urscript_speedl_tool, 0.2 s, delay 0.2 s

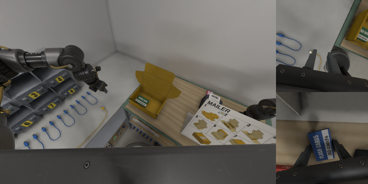R 681 688 205, -1 100 0, -95 0 31, 67. L -236 505 373, 9 97 21, 91 0 -41, 32. Base. Head -1 54. Camera 711, 0 81 58, 100 0 0

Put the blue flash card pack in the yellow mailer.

speedl(in_tool([0.000, 0.000, 0.000, 0.00, 0.00, 0.00]), a=5) # right
rq_move(124) # right
speedl(in_tool([0.000, 0.000, 0.000, 0.00, 0.00, 0.00]), a=5) # left
rq_move(182) # left
set_base([0.000, 0.000, 0.00])
set_head([0.00, 0.00])
